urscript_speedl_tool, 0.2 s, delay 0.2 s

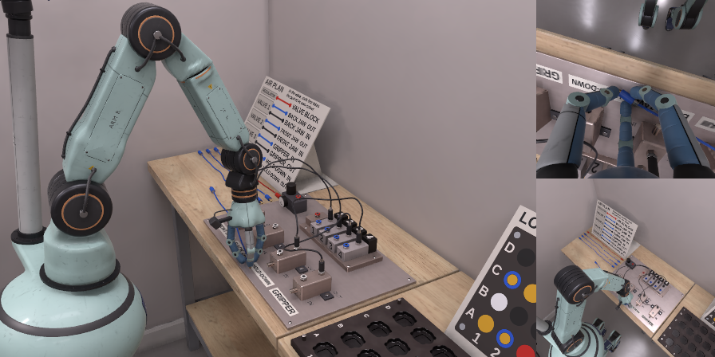R -60 736 1071, 4 98 -19, -19 19 96, 18, tips 0 -19 147, 14 8 149, -13 8 149. Camera 755, -1 44 90, 100 2 0

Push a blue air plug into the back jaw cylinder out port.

speedl(in_tool([0.002, -0.015, -0.035, 0.00, 0.00, 0.00]), a=5)
rq_move(224)
set_thumb([0.000, 0.000, 0.000])
set_index([-0.005, -0.003, -0.001])
set_middle([0.000, 0.000, 0.000])
